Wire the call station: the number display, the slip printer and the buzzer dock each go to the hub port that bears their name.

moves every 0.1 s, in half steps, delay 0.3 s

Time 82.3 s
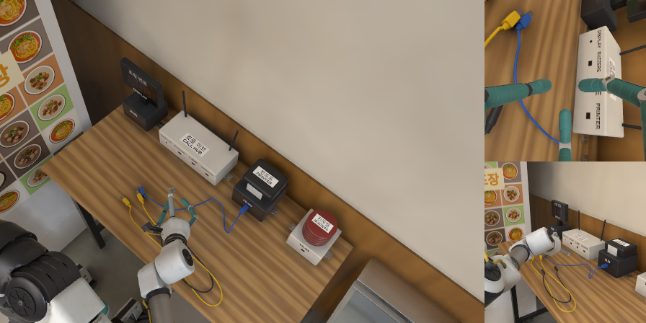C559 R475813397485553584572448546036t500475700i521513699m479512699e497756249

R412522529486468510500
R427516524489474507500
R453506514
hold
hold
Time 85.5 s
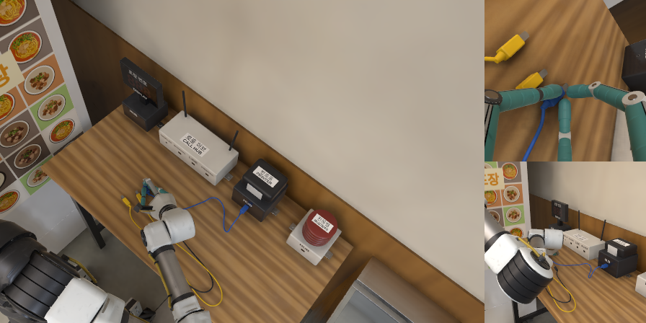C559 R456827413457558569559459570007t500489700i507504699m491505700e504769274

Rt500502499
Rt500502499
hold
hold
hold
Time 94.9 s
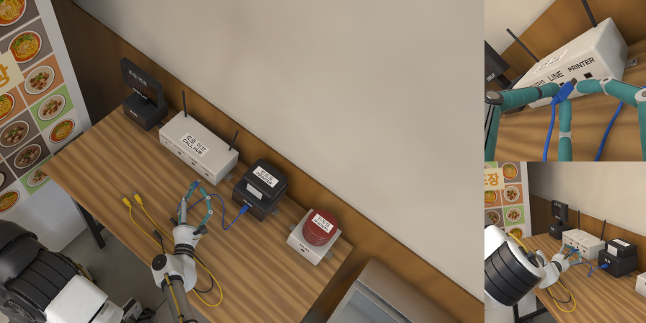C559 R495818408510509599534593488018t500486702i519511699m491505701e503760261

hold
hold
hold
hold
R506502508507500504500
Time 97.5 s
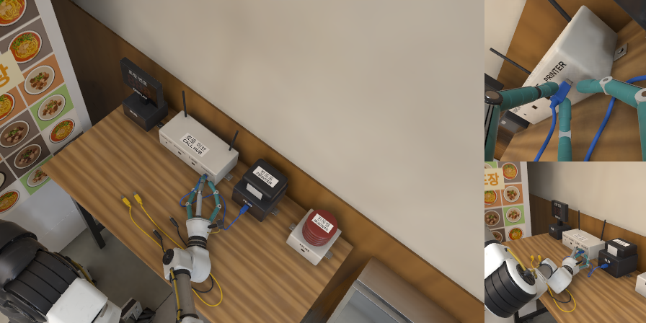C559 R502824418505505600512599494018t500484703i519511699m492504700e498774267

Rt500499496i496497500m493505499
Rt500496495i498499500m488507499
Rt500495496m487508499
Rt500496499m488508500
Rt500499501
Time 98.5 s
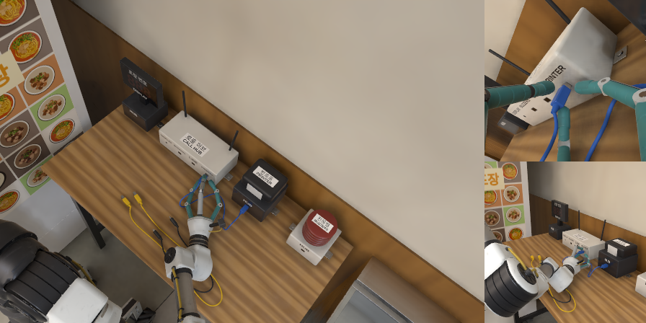C559 R502824419504506600512599494028t500479699i517510699m481509698e498773267

R467494493480532491500e532472525
R469494492475536492500m499502501e527482532
R471494492475536492500m501500500e516500535
R472494490473536491500m503498500
R471496492475534492500m504496499
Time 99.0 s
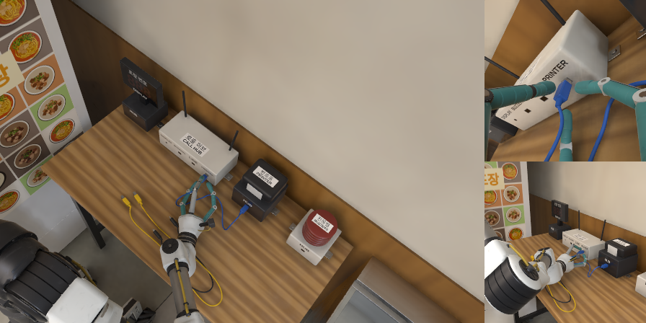C559 R500824417522515596514597482031t500480700i517510699m478515700e502770269

R477496494480524495500m503496500
Rm502497500
hold
R496498499498502499500
hold
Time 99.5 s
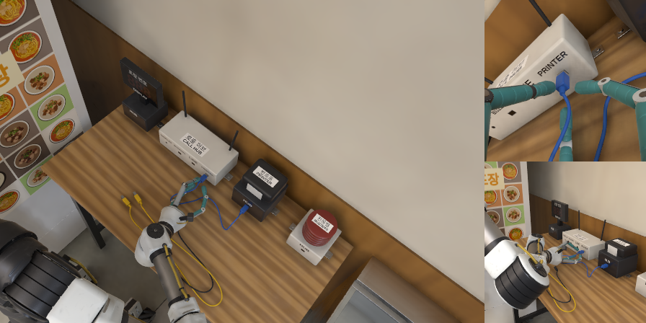C559 R497824415544527586512592464028t500480700i517510699m482511700e501774275

hold
R498496499
R498492499
R497486501
R497482503501500498500
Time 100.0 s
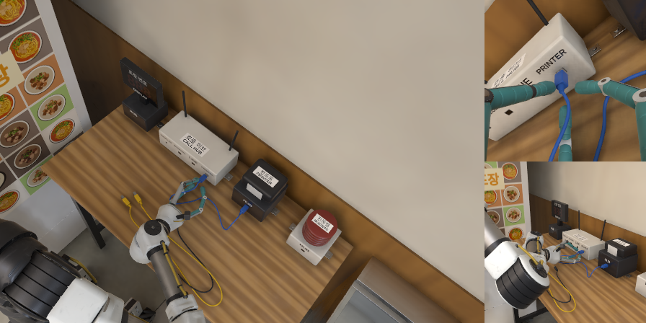C559 R496824415546530584512591461027t500480700i517510699m483510700e501775276

hold
hold
hold
hold
Rt500506500i496497501m507496499
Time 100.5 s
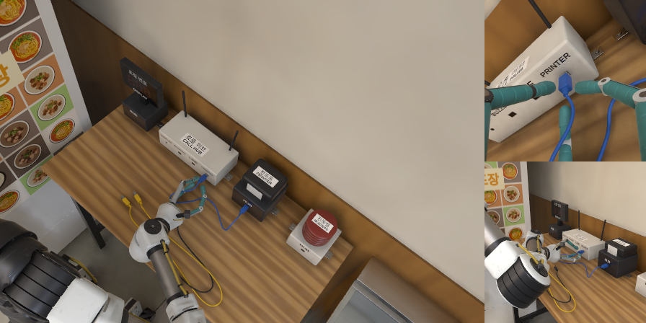C559 R496822415546529584512591462027t500480700i517510699m483510700e501775276

hold
Rt500506500i495497501m507496499
Rt500507500i494496500m507496500
Rt500507499i493496499m507496499
Rt500508499m506496499
hold
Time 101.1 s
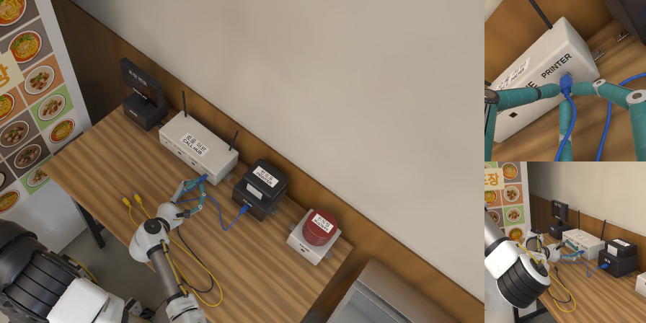C559 R496822415546529584512592462013t500487700i512507700m490506699e501775276

Ri494498499m505497499
Rt500502499i492497498m508496497
Rt500503498i491496497m510494495
Rt500504498i490496496
Ri489496496m511495496
Rt500503500m508497497
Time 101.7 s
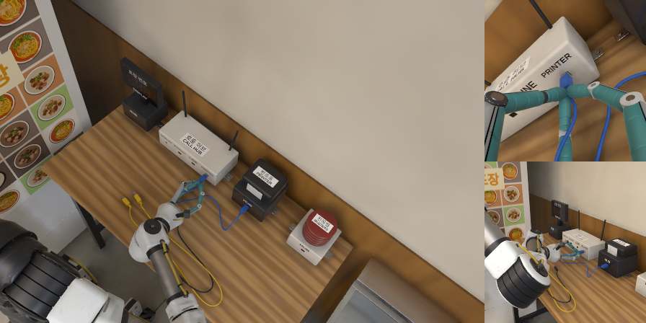C559 R496822415546529584512591462001t500495699i507504700m494503699e501775276

Rt500501500m505498499
Rm504499499
Rm504499499
R499496502m507498497
Rm510497496
Ri493497497m512497496
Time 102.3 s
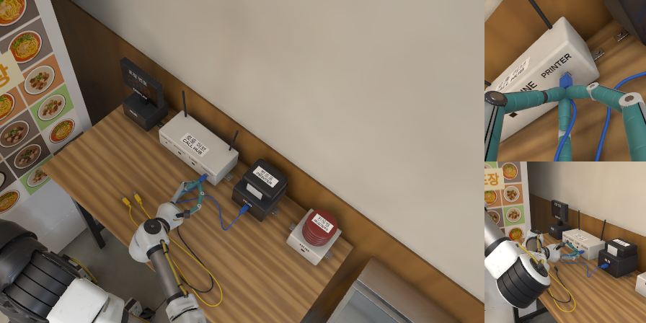C559 R496822415546529584512592462000t500495699i506504700m493503699e501775276

Rm512497496
Ri494497497m512498496
Ri495496497m513498496
hold
R501498503
R505500504
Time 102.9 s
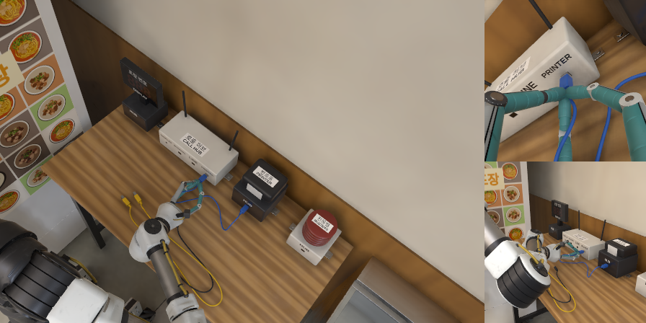C559 R496822415546529584512591462000t500495699i506504700m494503699e501775276

R507500504
R508498507
R509496510t500501500i498499500m505497498
R511496512i497499500
R512496515i496498500
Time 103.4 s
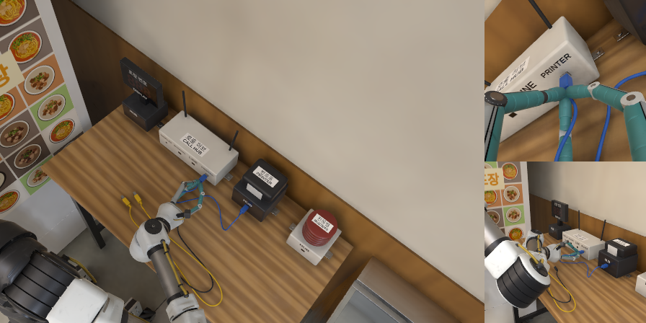C559 R496822416546529584512592462000t500495699i507504699m494503699e502774276

R513494517t500502499i495497500
R513494517t500503499i494497499
R516496516t500504498i493497498
R513496513
R512496515t500500501i500499498m506497498
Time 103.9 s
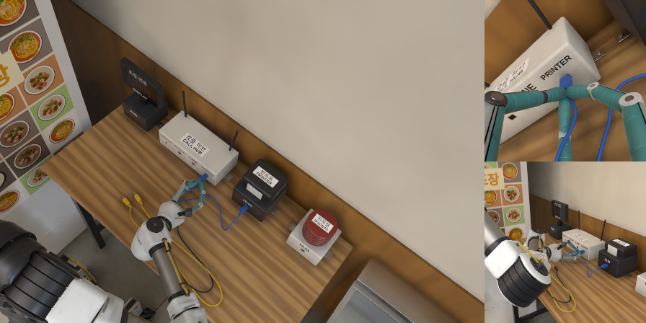C559 R497822417545529584512591461001t500495699i506504701m493503698e502774277

R507496511i501498498
R501496504t500498502i502497498m507497499
R495498496i501495500
R489498490t500500499i501496500m507500499
R489498488i499498500m506500499
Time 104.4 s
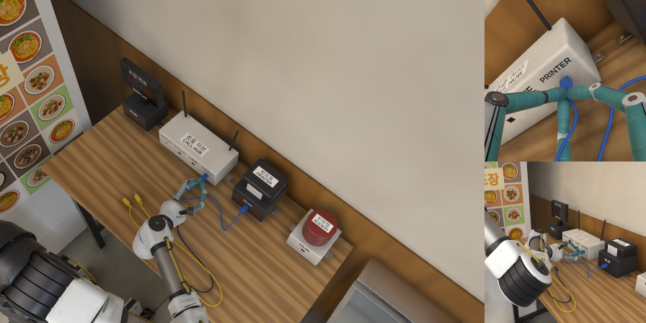C559 R498822418546530584512591461002t500495700i506505698m491502699e502775278

Rt500502499
Rm504499499
hold
R496498499
hold
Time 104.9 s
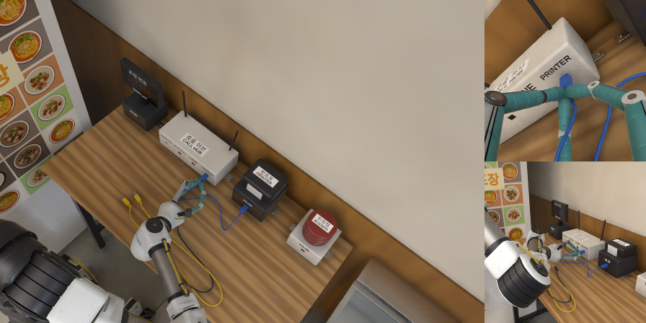C559 R497822416546529584512592462001t500494699i507503698m494503699e501775277

hold
hold
R496498499
hold
R496498499
R496498499
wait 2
Rt500493500i504504501m495504501
Rt500487500i509507501m490507501
R498496499t500483500i513509501m486509500
Rt500488500
Rm494503500
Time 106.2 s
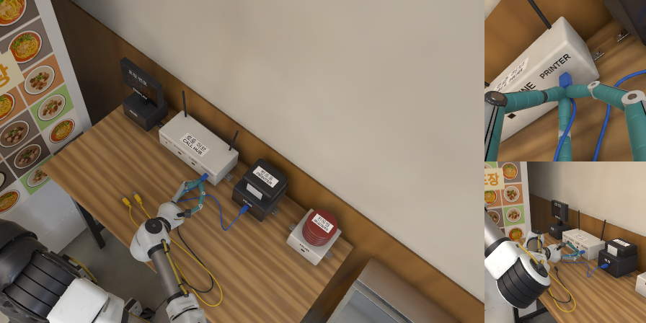C559 R497823416546529584512592462002t500493699i508503699m493503699e501775277

Ri502501500
R497496497
R496494494
R491492482
R485488463
R486484442501498498500
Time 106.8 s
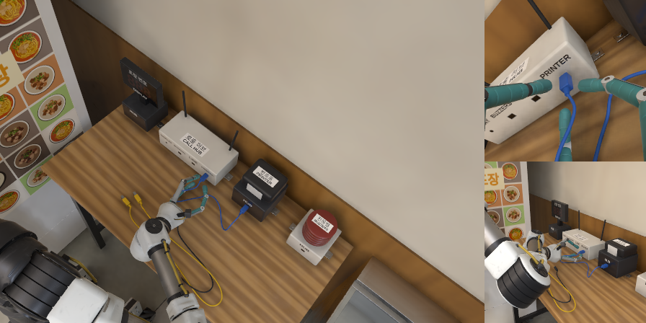C559 R497822416546529584512592462035t500475700i521512700m479512700e501775277

R490478429500494494500
R500476432499488485500
R503478446498480476500
R505482461498472468500m501501499
R505486472498468463500
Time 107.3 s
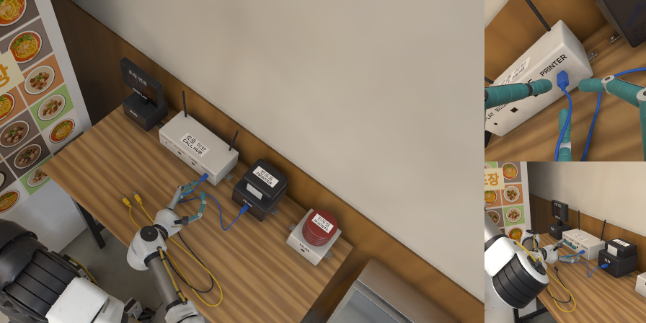C559 R495820407545528585515591462036t500475700i521512700m478512700e504766269

R504486476498466463500m503501499
R501486477498466463500m503500499
R501484479498468463500
R498482480498468461500m503499499
R498480482498468461500
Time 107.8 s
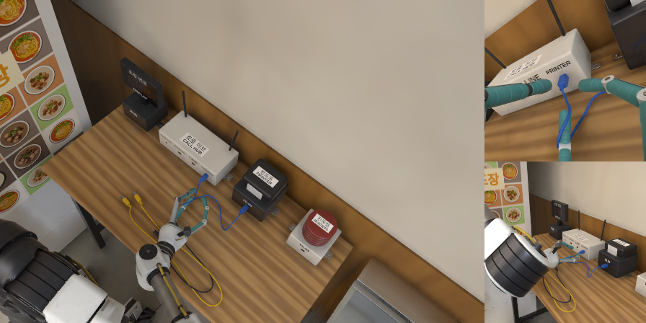C559 R496816400533521592542584466037t500475700i521512700m477513700e508752263

R496480482496466461500m504499499
R495480484496466463500
R493478483496466463500m504498498
R492480480498466463500
R493482478498466461500
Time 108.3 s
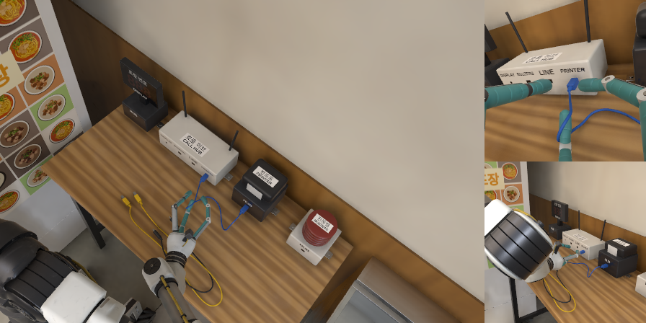C559 R495812397515516598570568478037t500475700i521512700m478513700e510740261

R493486478498466461500
R491488478498468461500m503497498
R491492478498468463500
R489494477498468463500
R489500477496466461500m503496499
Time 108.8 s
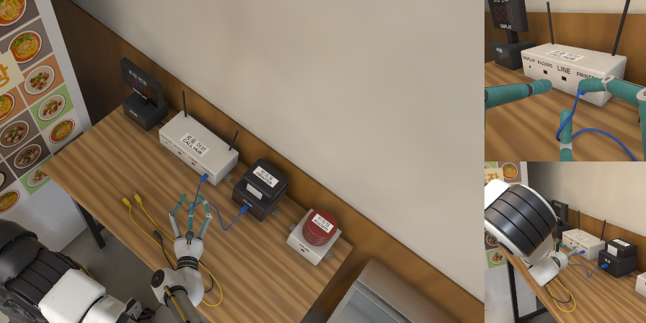C559 R493809394496516599588547496037t500475700i521512700m479514700e512729261

R488504479496466461500
R488508479496466461500
R490510480498468463500
R491510482498468463500
R491510482498468463500
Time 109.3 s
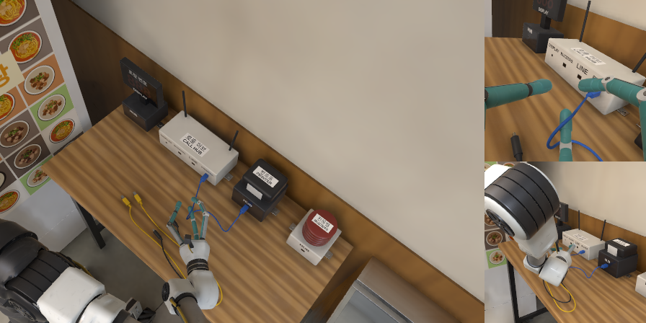C559 R490810389478522595596522517035t500475700i521512700m480512699e513723261

R491508484498466461500m501498500
R491508484498466461500m500498500
R491506484498466461500
R489506484498468463500m499499500
R489506484498468463500
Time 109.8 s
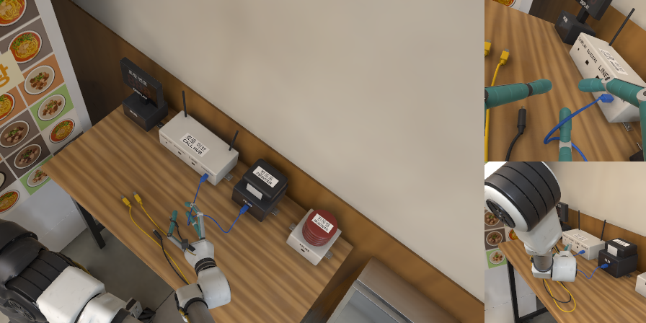C559 R487813386465531588593499537034t500475700i521512700m481511699e513720262

R489508484498468463500
R491506484498468463500
R488506485496466463500m499500500
R486508485496466463500
R483510482498468463500
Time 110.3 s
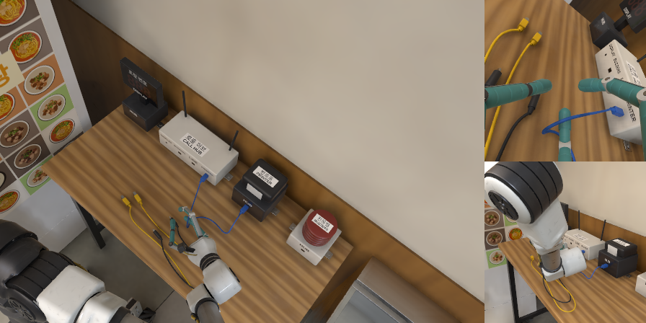C559 R485815382455543578578477558035t500475700i521512700m480511699e514717263

R484510484499474470500
hold
Rm501499499
R497498497499498497500
hold
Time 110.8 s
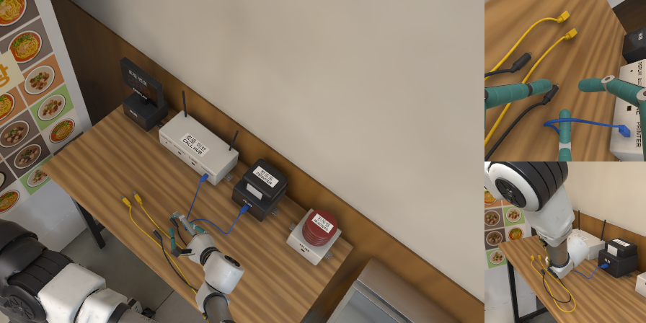C559 R483819378452557566555461574036t500475700i521512700m478512700e515712266

Rm501499500
hold
hold
hold
Re505482516
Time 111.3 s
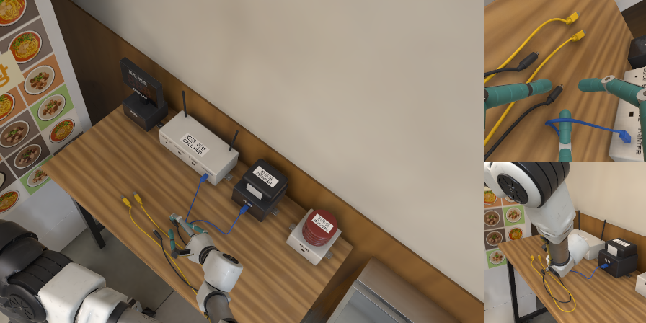C559 R482819377451559565551459576036t500475700i521512700m478513699e515711267

Rm502498500e507474528
Re510464539
Re509462541
Re509460543
Re508460551
Re508458558
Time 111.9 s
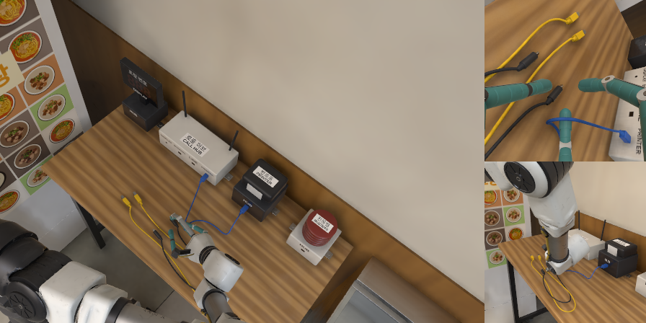C559 R482819377451559565551459576036t500475700i521512700m480512700e516706272

Rm500499500e507456566
Re506456570
Rm500499499e504456575
Re502456589
Re498454599
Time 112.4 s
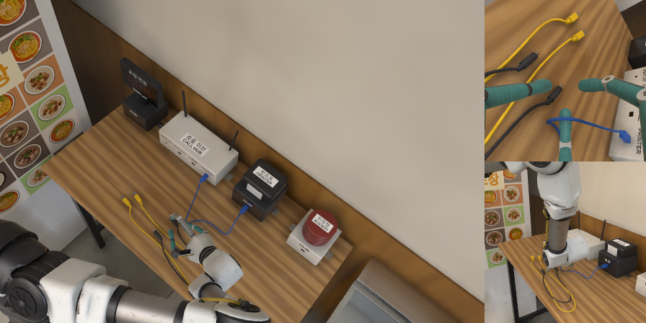C559 R482819378451559565551459576036t500475700i521512700m479512700e518699280

Rm500499500e494456610
R497496503497500497500t500497500i503502500m497501500e489456606
R496490513487500489500t500491500i508505500m491504500e481450580
R494484523477500482500t500486500i512507500m485508500e474438552
R494478532468500475500t500484500i514508500m485509500e472436520
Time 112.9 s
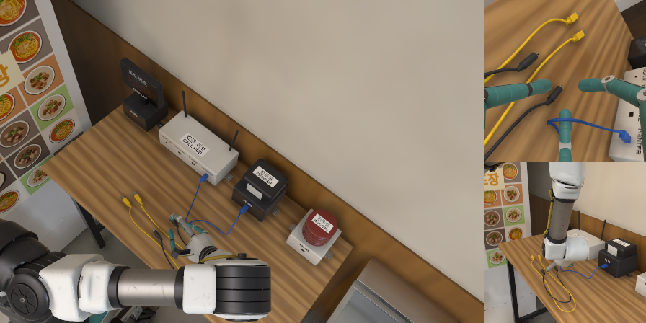C559 R482819377451559565551459576036t500475700i521512700m479512699e518690298

R493476533465498471500t500484500i515508500m486509500e477450499
R493476533463498471500t500483500i515509500m487508500e487470475
R492478535463498471500t500483500i515509500m486508500e500500462
R490478535463500471500t500483500i515509500m485509500e505512479
R490478535463500471500t500487500i512507500m488507500e497496527
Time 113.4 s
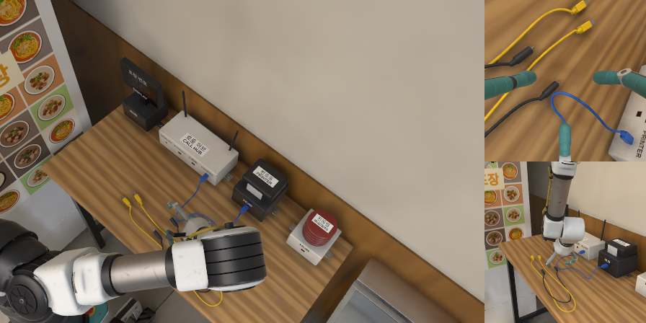C559 R482817382460576552545467583082t500452700i541523700m459524699e514678308

R492478535462500470500e486474571
R493482533465498471500e478466590
R492488523477498482500e481476568
R492492510489500490500e490490535
R496496501e497496508
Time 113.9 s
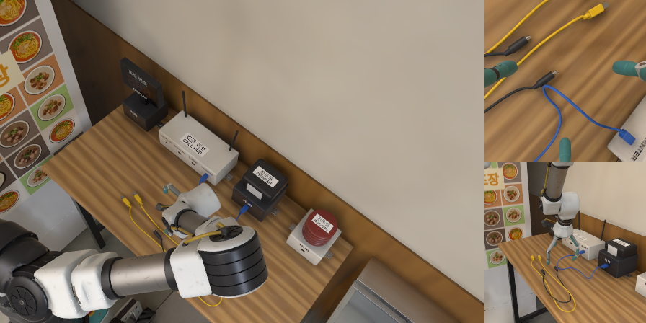C559 R483814388477593529540481590124t500431700i559534700m441534700e513677307

Re500500500
hold
hold
R483492507497500501500e504506501
R465482518494500504500e509518503
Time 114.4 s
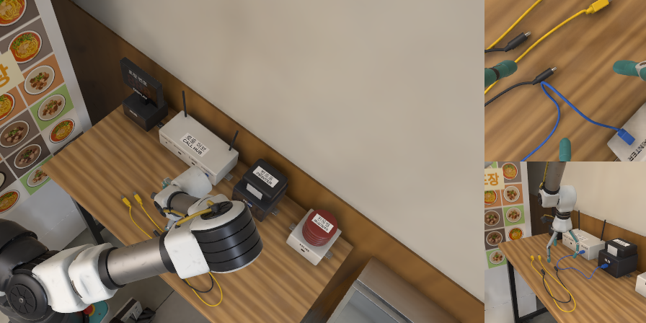C559 R483814390483596522538486591125t500431700i560535700m441534699e511674315

R446472528489498507500e514528509
R435466535488498511500e507520523
R427476528486498510500e502516539
R425494515486500510500e506526538
R434524503488500511500e513542536
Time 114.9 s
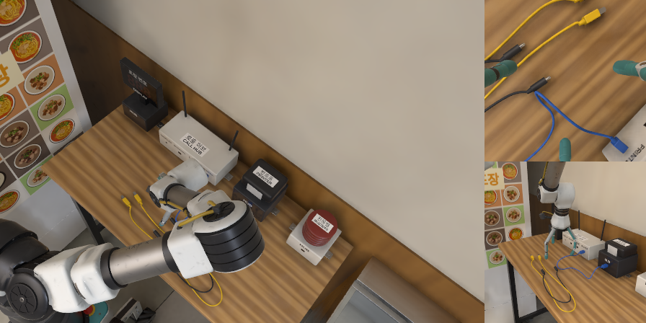C559 R477811393481596519538490592125t500431700i560535700m441534699e512676316

R451550494490500511500e514552539
R472570490493500508500e512550540
R491578490e512552534
R510570478
R525554462
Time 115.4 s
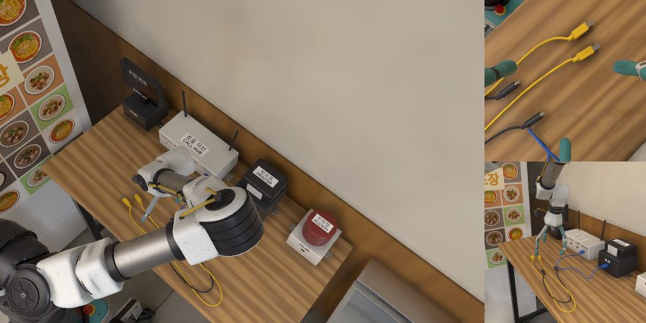C559 R464814394473596510538501592125t500431700i560535700m440534699e512681325

R539532446
R546514438500500500500e516504440
R551504437e512496432
R551500441e510496432
R549500449
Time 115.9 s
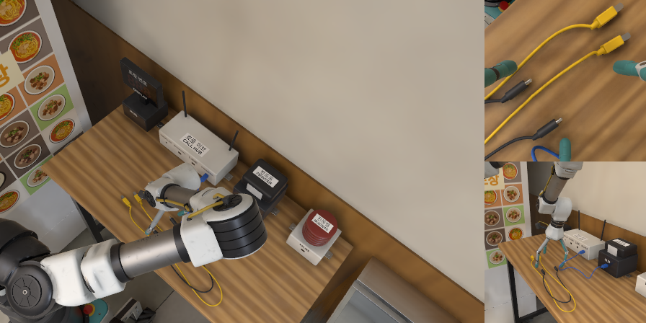C559 R469826387472596509538503592125t500431700i560535700m441534699e516689323

R542500457
R529494472
R510482484m499500500
R493462502m498500500
R477442513
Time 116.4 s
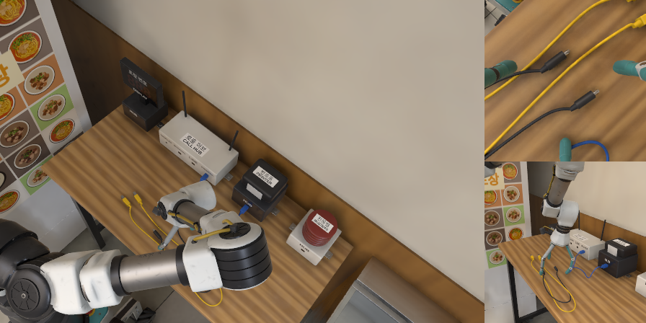C559 R479827377472596509538503592124t500431700i560535700m442535699e518689312

R469430523
R464428526
R470444521
R478466514
hold
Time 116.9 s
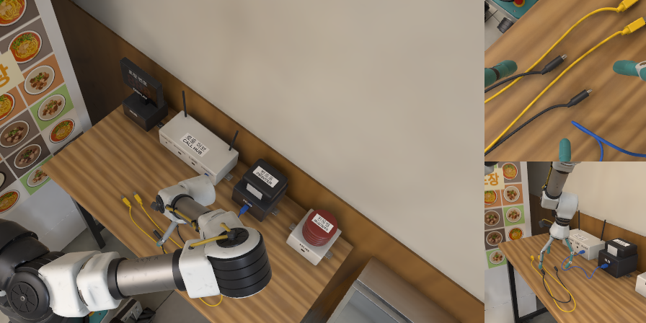C559 R477818378472596509538503592125t500431700i560535700m440534700e516685308

hold
hold
R497498501502500501500m501500500
R497500516514500503500t500506500i496497500m506497500
R494504532527502507500t500511500i491495500m510494500
R492506542539502509500t500511500i491494500m510494500
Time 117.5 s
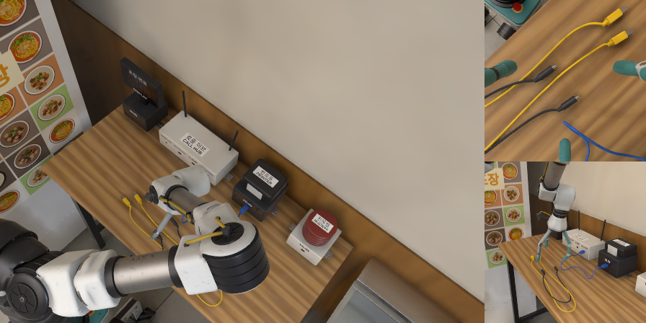C559 R474812381472596509538503592125t500431700i560535700m440534700e515681309

R492508544545502511500t500511500i490495500m511494500
R492512542545502511500t500512500i490494500m511494500
R492520537543502510500t500512500i490494500m511494500
R492534523533502509500t500512500i490494500m510494500
R495548509t500512500i490494500m510494500
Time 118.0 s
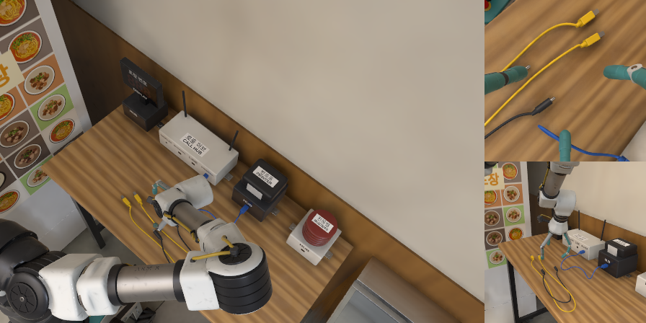C559 R473813389468590529539485591095t500446700i548528700m454527699e517687302

R500556494510502501500t500512500i489494500m510494500
R505556485t500512500i489494500m510494500
R518546472t500513500i489494500m510494500
R527532463t500513500i489493500m510494500
R529524459t500506500i490494500m509495500
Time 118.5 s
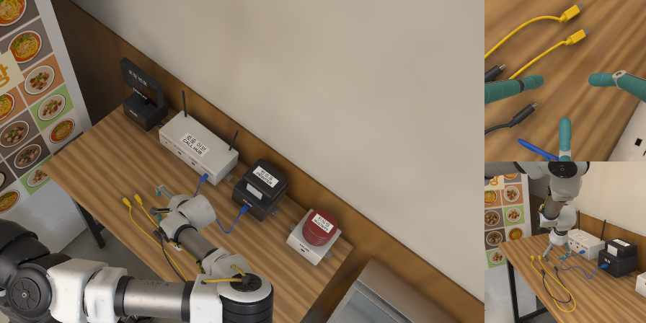C559 R473821393464582544541472587056t500466700i531518700m470517700e521703294

R525518464t500504500i495497500m504497500
R518518472t500504499i497498499m503499499
R513516481t500502500m501499500
R506512489i499500500
hold
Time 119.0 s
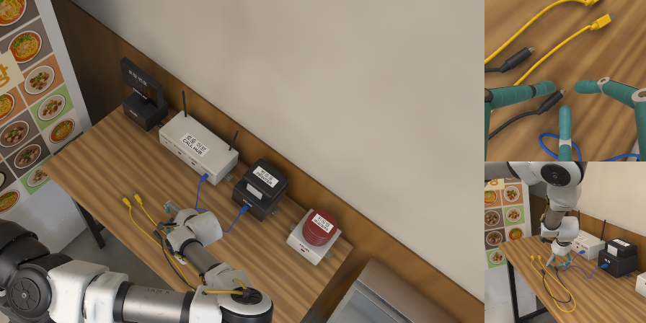C559 R479828386464582545542471586025t500482700i517510700m483510699e521706288

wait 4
Rt500499500
R494500500
hold
Rt500499500
R494500500
hold
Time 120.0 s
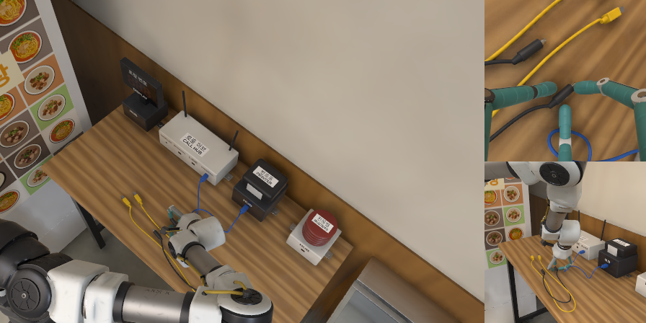C559 R480830385464582545541471586024t500482699i516510700m484509699e521706288

hold
Rt500500501i503502500m506497501
Rt500507500
Rm506496500
Ri501500500m504497499
Rt500503500m505496499
Rt500504500m507494498
Rt500504499m509493497
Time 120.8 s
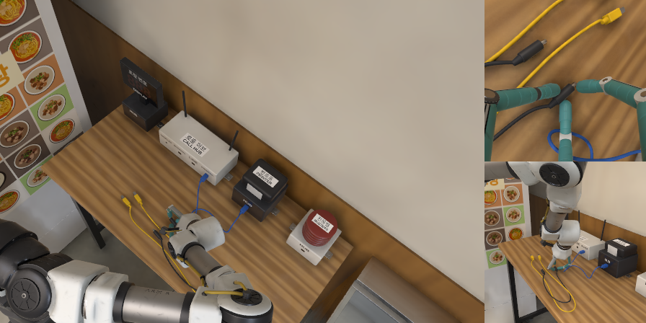C559 R480830385464582545541471586018t500488700i519511700m489507700e521706288

Rm509491496
hold
Rm505490496
hold
hold
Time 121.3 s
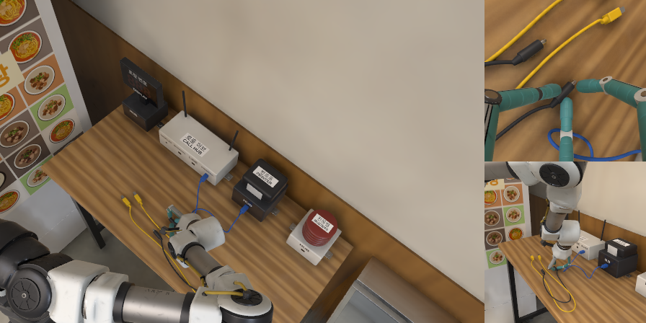C559 R480830385464582545541471586016t500487700i519511700m494505700e521707287

R489496509505500504500
R483496520510500508500
R475498530516498514500
R469502536520498517500
R466504539521500518500
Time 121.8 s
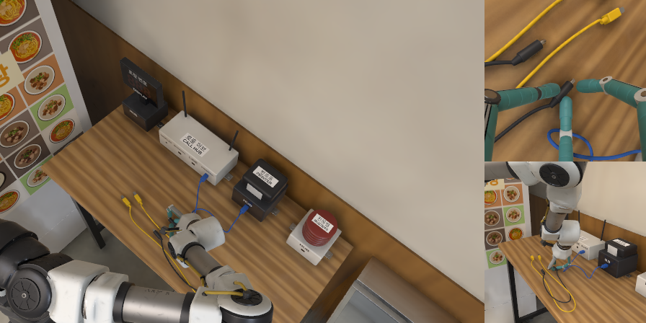C559 R479830385464582545542471586016t500486700i519511700m494504699e521707288

R464506538523500518500
R463506534522500516500
R464504530520500515500
R472504526516500514500
R478504520513500511500e501512547
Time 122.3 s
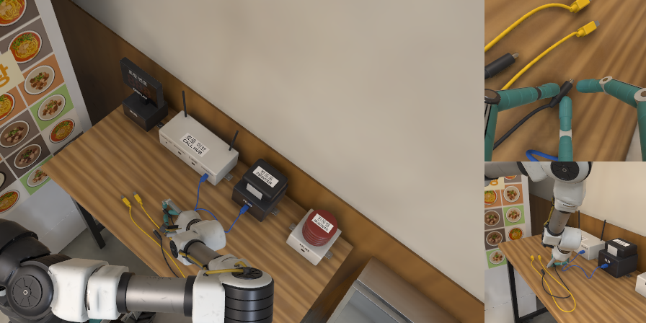C559 R473830393454569556545464581016t500486700i519511700m494504699e522705301

R485506514e499502546
R491508508e498500537
R495508503e496494537
R496510499m496500502e495494540
Rm494499502e495494532
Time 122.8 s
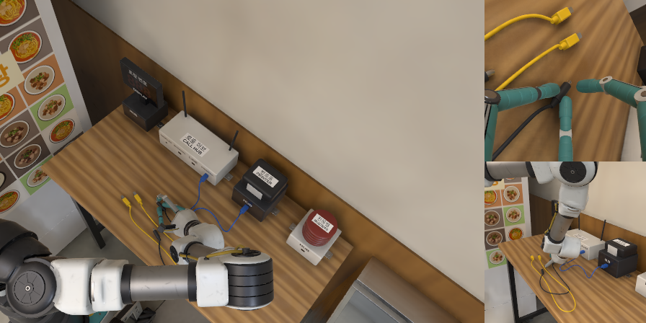C559 R469830399449560562548460578016t500486700i519511700m494504699e522708308

Rm493497502
Rm495493500
Rm499490498
Rm501489497
Rm504487496
